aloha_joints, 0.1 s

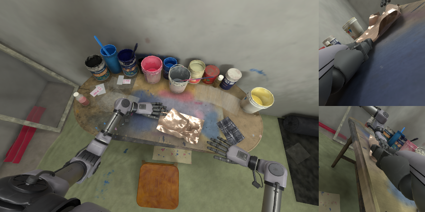R joints 2 29 98 86 -85 -77, 405 -252 502, 5 35 -94, 11 93 35, 30, tips 56 104 74, 30 143 97, 5 153 102, -20 145 97, -44 122 85. L joints 4 15 91 71 -71 -73, 469 190 456, 17 -35 -92, -38 84 -39, 30, tips 55 -104 74, 30 -144 97, 5 -154 102, -20 -145 97, -44 -122 85. Torso joints 157. Base. Camera 215 25 1248, 38 18 -91, 42 -91 0
[0.072, 0.257, 1.585, 1.233, -1.238, -1.271, 0.31, 0.055, -0.104, 0.074, 0.030, -0.144, 0.097, 0.005, -0.154, 0.102, -0.020, -0.145, 0.097, -0.044, -0.122, 0.085, 0.029, 0.507, 1.707, 1.497, -1.492, -1.348, 0.31, 0.056, 0.104, 0.074, 0.030, 0.143, 0.097, 0.005, 0.153, 0.102, -0.020, 0.145, 0.097, -0.044, 0.122, 0.085, 0.157, 0.000, 0.000, 0.000]

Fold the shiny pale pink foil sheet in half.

[0.070, 0.252, 1.585, 1.208, -1.243, -1.261, 0.15, 0.055, -0.104, 0.074, 0.030, -0.141, 0.099, 0.005, -0.146, 0.110, -0.020, -0.145, 0.097, -0.045, -0.121, 0.086, 0.060, 0.548, 1.700, 1.508, -1.511, -1.327, 0.31, 0.056, 0.104, 0.074, 0.030, 0.143, 0.097, 0.005, 0.154, 0.102, -0.020, 0.144, 0.097, -0.044, 0.122, 0.086, 0.157, 0.000, 0.000, 0.000]
